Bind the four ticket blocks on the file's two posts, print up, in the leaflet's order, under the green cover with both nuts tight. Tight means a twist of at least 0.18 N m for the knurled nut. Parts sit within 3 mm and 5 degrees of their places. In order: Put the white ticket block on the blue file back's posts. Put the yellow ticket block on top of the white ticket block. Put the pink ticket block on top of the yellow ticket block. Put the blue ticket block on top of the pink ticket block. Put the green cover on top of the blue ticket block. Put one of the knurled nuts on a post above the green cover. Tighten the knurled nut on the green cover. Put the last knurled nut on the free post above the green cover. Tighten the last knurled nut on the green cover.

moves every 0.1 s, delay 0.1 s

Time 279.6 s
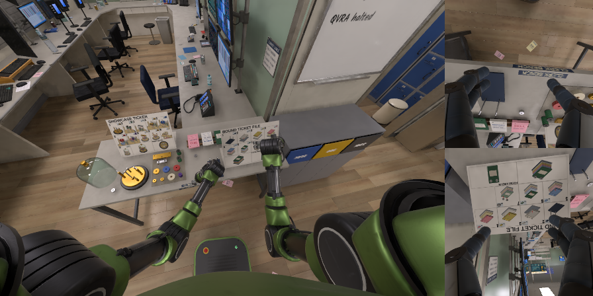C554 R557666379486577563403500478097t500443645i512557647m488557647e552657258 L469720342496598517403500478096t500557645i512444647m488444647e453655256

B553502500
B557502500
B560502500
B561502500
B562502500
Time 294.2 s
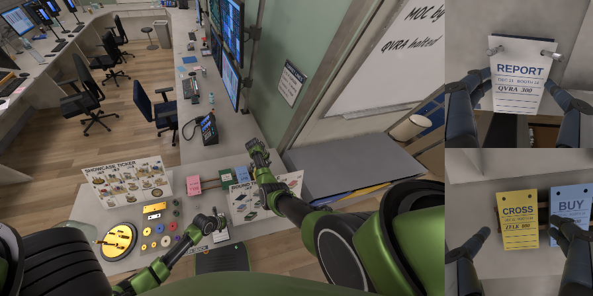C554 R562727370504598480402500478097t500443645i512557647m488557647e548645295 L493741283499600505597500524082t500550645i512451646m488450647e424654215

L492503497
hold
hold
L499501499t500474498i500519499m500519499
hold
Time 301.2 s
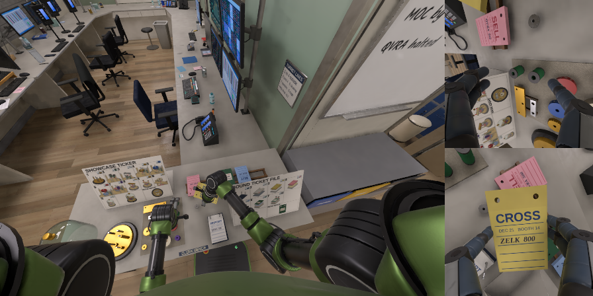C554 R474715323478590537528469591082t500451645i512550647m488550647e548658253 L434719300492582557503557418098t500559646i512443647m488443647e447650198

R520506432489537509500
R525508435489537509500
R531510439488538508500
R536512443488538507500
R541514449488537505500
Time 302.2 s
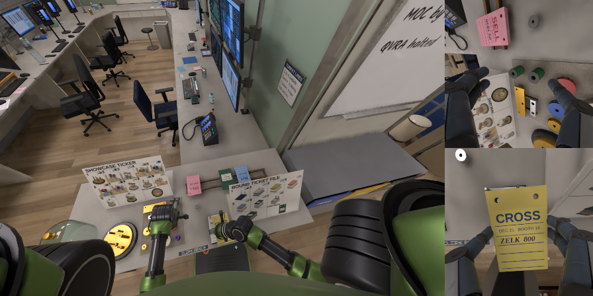C554 R498723279494597524596500527082t500451645i512550647m488550647e588648225 L434719300492582557503557418098t500559646i512443647m488443647e446650198

hold
R500500500
R500500500500500500500
hold
hold
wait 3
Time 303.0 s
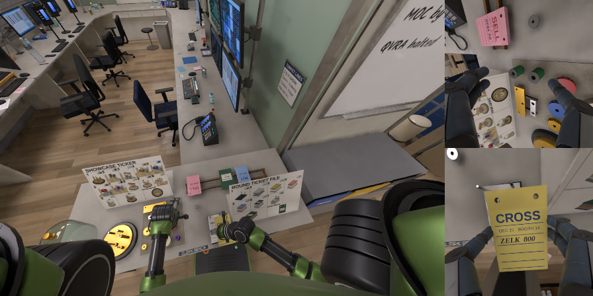C554 R500724278494597522597500523082t500451645i512550647m488550647e589647223 L434719300492582557503557418098t500559646i512443647m488443647e447650198

hold
R493499503
R486500507
R478500510
R475500512500499499500
R477501510
R483502508
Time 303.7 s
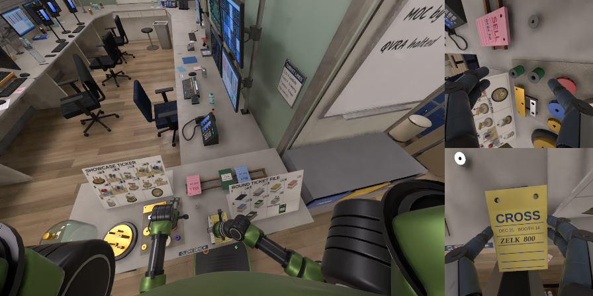C554 R495725281495597522597500523082t500451645i512550647m488550647e585650227 L434719300492582557503557418098t500559646i512443647m488443647e447650198

R490502504
hold
R499500500
hold
hold
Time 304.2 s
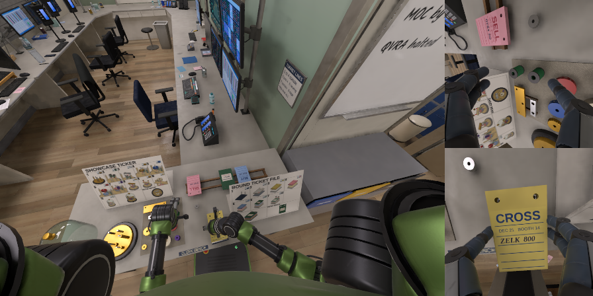C554 R490725283495597522597499524082t500451645i512550647m488550647e581652230 L434719300492582557503557418098t500559646i512443647m488443647e447650198

hold
hold
R501500500
hold
R501500500
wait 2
R500501500
R500502500
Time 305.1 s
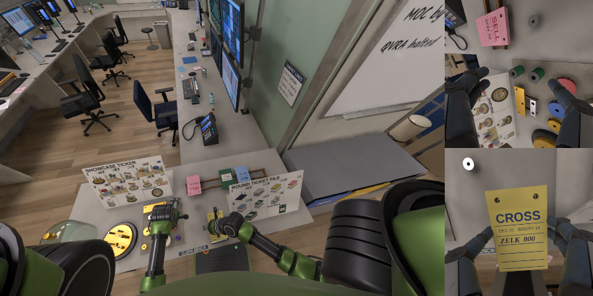C554 R490725283495597522597499524082t500451645i512550647m488550647e581652230 L434719300492582557503557418098t500559646i512443647m488443647e447650198

R500504500
R500506499
hold
hold
R500501500499500500500
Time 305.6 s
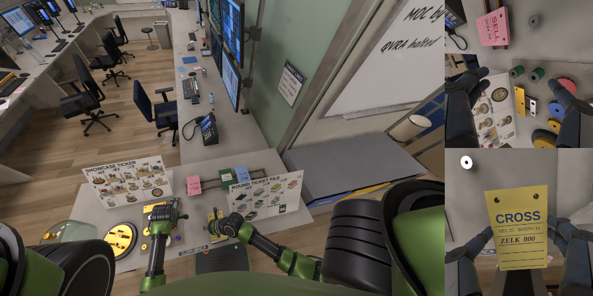C554 R490727283495597522597499524082t500451645i512550647m488550647e581652230 L434719300492582557503557418098t500559646i512443647m488443647e447650198

hold
hold
hold
R500501500
R500503499
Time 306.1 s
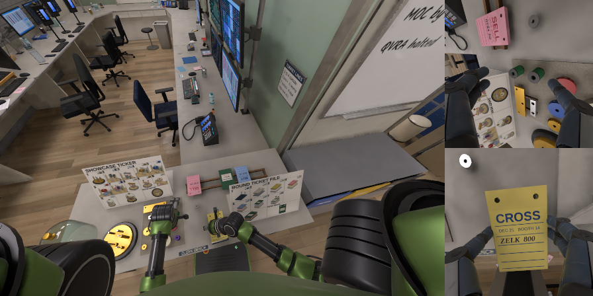C554 R490728283495598521597500524082t500451645i512550647m488550647e580652230 L434719300492582557503557418098t500559646i512443647m488443647e447650198

R500507499
R500510499
R500516500
R500521500
R500522500
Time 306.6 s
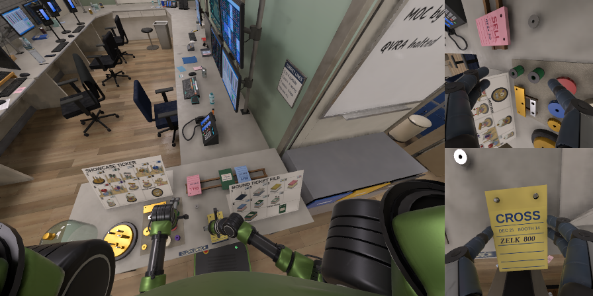C554 R490732283495598522597500524082t500451645i512550647m488550647e580652231 L434719300492582557503557418098t500559646i512443647m488443647e447650198

R500520499
R500515499
R500511499
R500507500
R500505500
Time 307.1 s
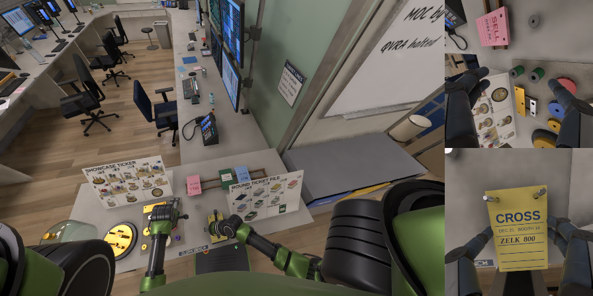C554 R490739283495598522597500524082t500451645i512550647m488550647e578653232 L434719300492582557503557418098t500559646i512443647m488443647e447650198

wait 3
Rt500518499i500485499m500485499
Rt500506500i500495500m500495500
Rt500499500i500501500m500501500
Rt500498500i500502500m500502500
Rt500497500i500503500m500503500
Rt500496500i500504500m500504500
Rt500491500i500506500m500506500
Rt500494500i500503500m500503500
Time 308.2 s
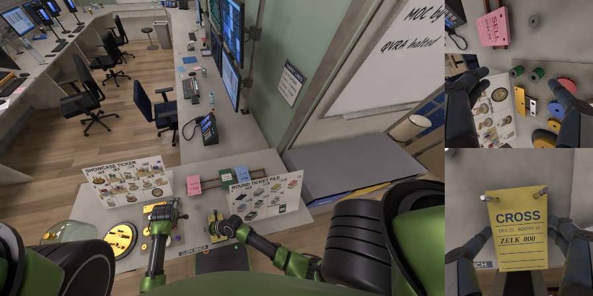C554 R490740283495598521597500524088t500448645i512553646m488553647e577653232 L434719300492582557503557418098t500559646i512443647m488443647e447650198

hold
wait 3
R500498499
R500488500
R500476501501499500500
R495462507504493498500
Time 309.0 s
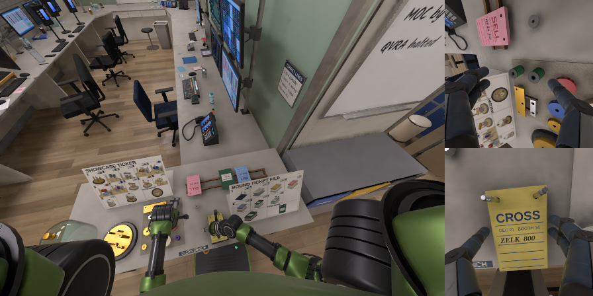C554 R490739283495598521597500524098t500442645i512557647m488557647e578653232 L434719300492582557503557418098t500559646i512443647m488443647e447650198

R490454516507485495500
R483455531511473490500
R480461545513464487500 L501500501500501501500
R480472558513458486500 L503501509502508504500
R484481565511457487500 L507503518503517509500
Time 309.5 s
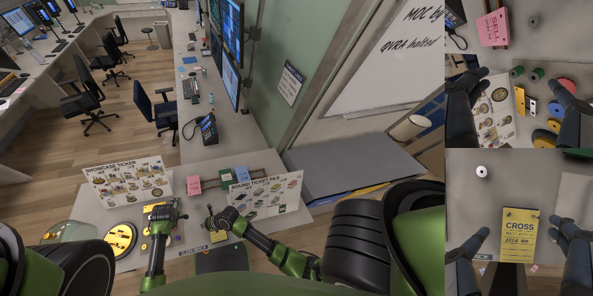C554 R486723292496595531588488546098t500442645i512557647m488557647e573655234 L434719300492582557503557418098t500559646i512443647m488443647e446650198

R489489569508457487500 L512505529503528515500
R493493571507458488500 L517506538502537521500
R496495571505458487500 L521507544500542524500
R499496572504457487500 L522508546496544526500
R503497571504456486500 L523508546491544527500
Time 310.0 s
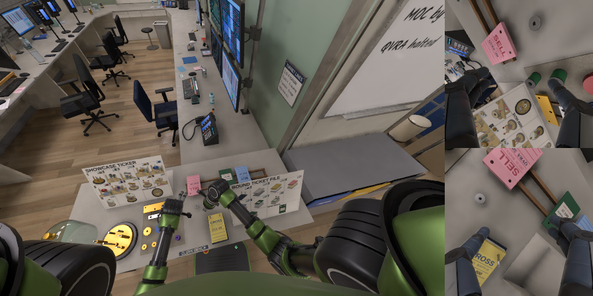C554 R481718320491591540542467585098t500442645i512557647m488557647e552658249 L439721311498579561460555427098t500559646i512443647m488443647e440653206

R509499571504455487500 L522508545487543527500
R517502568504453487500 L522507544482540527500
R526504565503451488500 L521507541479537526500
R538507557501448487500 L518505534480529522500
R548509549497446486500 L514503525483522516500
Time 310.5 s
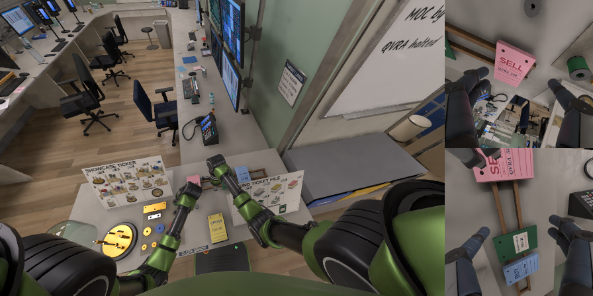C554 R485718348482592536477460589098t500442645i512557647m488557647e538654271 L448725329499590544410519460098t500559646i512443647m488443647e441658229

R558510536492445484500 L509501514489512509500
R564510525488445483500
R568510514484445483500
R569510508482446484500 L500499499500501500500
R568510503481446486500 L500499499
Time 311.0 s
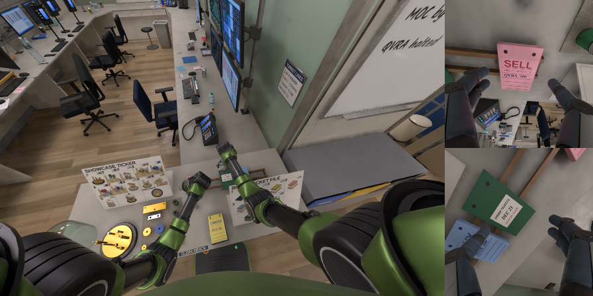C554 R504722363481597514419477554098t500442645i512557647m488557647e535647288 L451726335493595530403500477098t500559646i512443647m488443647e445658241

R564511500481449488500
R553509498485457491500
R539508497489468493500
R522505497495481496500
R510502497498491498500
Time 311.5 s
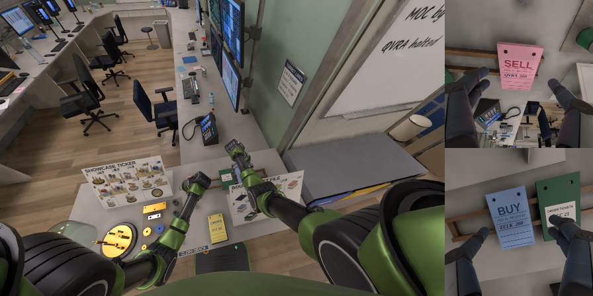C554 R531726364502598479401499486098t500442645i512557647m488557647e538644294 L451726336493595530402500478098t500559646i512443647m488443647e445658242

R503500498
hold
hold
L500506503494500499500
L499511507489500498500
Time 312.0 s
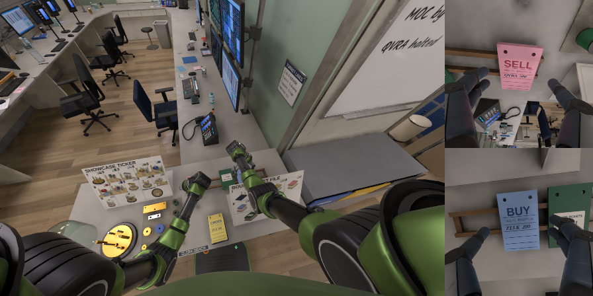C554 R534727364505597478402500478098t500442645i512557647m488557647e538645294 L451726336493595530403500478098t500559646i512443647m488443647e445658242

L498516510483500497500
L497518511481500496500
L497519511480500496500
L497519511480500495500
L498519510481500496500
